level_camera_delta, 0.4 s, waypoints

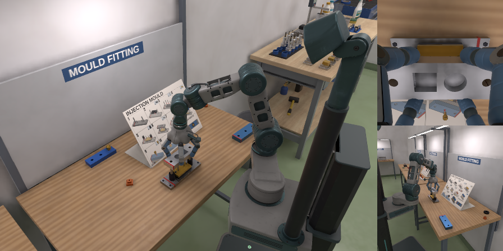R -40 846 938, 0 100 0, -100 0 -7, 80, tips 0 -49 156, 49 0 157, 0 50 157, -50 0 157. Base. Camera 1819, 0 59 81, 100 1 0

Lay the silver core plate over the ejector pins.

R500505499500500500485t500528491i456502482m498454481r545502481 B500500500
